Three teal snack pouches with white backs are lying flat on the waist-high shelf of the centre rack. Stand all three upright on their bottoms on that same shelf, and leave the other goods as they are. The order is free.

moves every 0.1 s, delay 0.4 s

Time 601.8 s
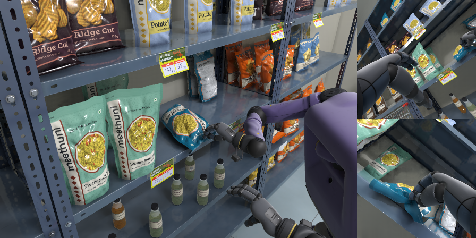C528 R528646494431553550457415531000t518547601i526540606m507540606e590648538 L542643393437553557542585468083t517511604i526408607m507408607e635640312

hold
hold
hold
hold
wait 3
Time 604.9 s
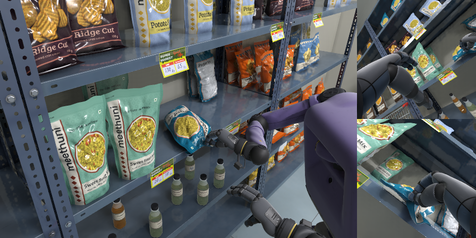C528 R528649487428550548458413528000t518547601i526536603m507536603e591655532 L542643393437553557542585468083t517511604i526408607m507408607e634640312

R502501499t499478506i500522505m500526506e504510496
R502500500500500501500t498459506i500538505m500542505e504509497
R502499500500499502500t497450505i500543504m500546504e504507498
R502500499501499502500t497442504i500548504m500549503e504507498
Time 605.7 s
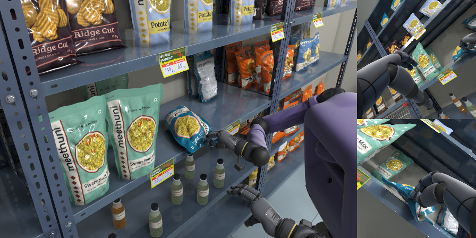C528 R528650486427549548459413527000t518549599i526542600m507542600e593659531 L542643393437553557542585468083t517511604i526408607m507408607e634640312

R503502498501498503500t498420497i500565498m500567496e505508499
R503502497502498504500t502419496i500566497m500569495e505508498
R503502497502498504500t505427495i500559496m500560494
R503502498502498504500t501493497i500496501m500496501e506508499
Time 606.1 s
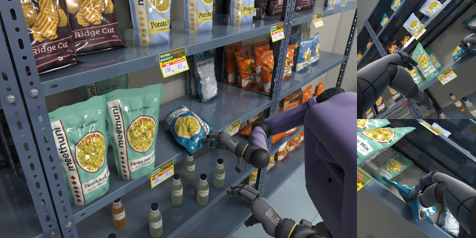C528 R529650486426546548461411525000t519550598i526545600m507545600e595662531 L542643393437553557542585468083t517511604i526408607m507408607e635640312

R504503498503498504500t497513504i500478507m500478507
R504503497503498504500t495517506i500477507m500477507e506509498
R503503497502498504500t497513504i500487503m500487503
R504503497502498504500t500507502i500494501m500494501
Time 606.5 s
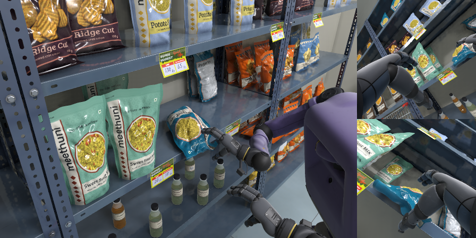C528 R529652484422541547465409522083t520481601i526608599m507608599e597665530 L542643393437553557542585468083t517511604i526408607m507408607e634640312

R504502498502498504500t500504500
R503502498502498504500
R503503498502498504500
R503502498501499503500
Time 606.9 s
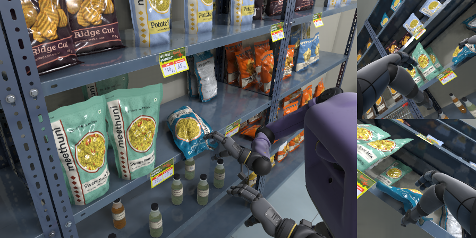C528 R530653483418535546470406517076t517494605i526585606m507585606e600669530 L542643393437553557542585468083t517511604i526408607m507408607e634640312

R503501499501499503500
R503501499501499503500
R502501500501499502500
hold
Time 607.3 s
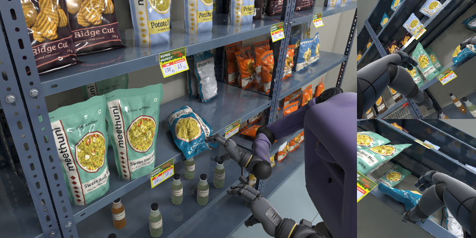C528 R531655481415528545475404513070t517498606i526583607m507583607e601669531 L542643393437553557542585468083t517511604i526408607m507408607e634640312

R501499500
hold
hold
hold
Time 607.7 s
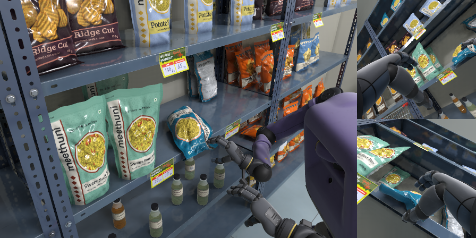C528 R532655481414524544478403511070t517498605i526583607m507583607e601670531 L542643393437553557542585468083t517511604i526408607m507408607e634640312

R497498503500501500500t500506500i500490500m500490500
R493499506500502501500
R488499509501504501500i500495500m500495500
R484499512501505501500t500505500i500497500m500497500
R482499513500506502500i500498500
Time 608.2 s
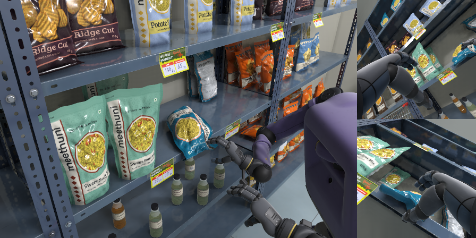C528 R532656481414524544478403511069t517498605i526583607m507583607e601670531 L542643393437553557542585468083t517511604i526408607m507408607e634640312

R482500514500506502500t500510500i500492499m500496499
R485499512501505501500t500503500i500497500m500499500
R488498510501504501500t499500500i500501500
R492495507500503500500t500497500i500502500e495494498
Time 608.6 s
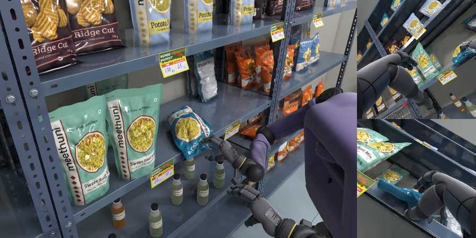C528 R526656485416523550481403511054t517505606i526575607m507575607e600669530 L542643393437553557542585468083t517511604i526408607m507408607e634640312

R496492505e495493500
R498488504500501500500
R499485504500501500500
R500483503499501500500
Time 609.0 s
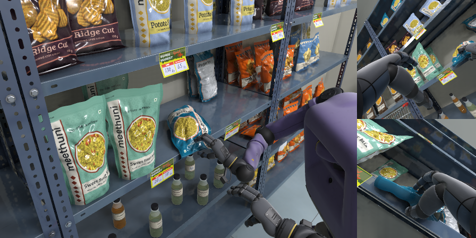C528 R519656489420520556483402512048t517509606i526573606m507572606e599668528 L542643393437553557542585468083t517511604i526408607m507408607e634640312

R501482502499501500500
R501483501499501499500
R501484502499502499500
R500487503499502499500t500501500
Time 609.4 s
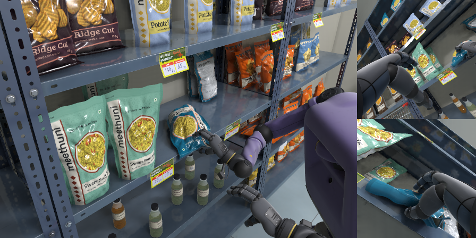C528 R518651491421521557483402512050t517507606i526573606m507573606e597665529 L542643393437553557542585468083t517511604i526408607m507408607e634640312

R498489504499502498500
R497490506498502498500
R496491507498502498500t500502500
R497494507
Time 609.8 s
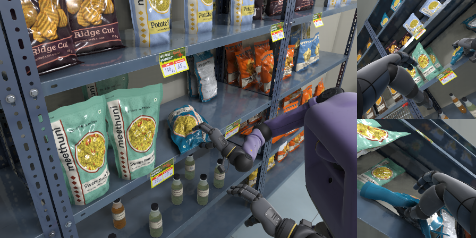C528 R518644491422523559482403514051t517506606i526573606m507573606e596663529 L542643393437553557542585468083t517511604i526408607m507408607e634640312

R498495506499501499500t499503500
R499497504
hold
hold
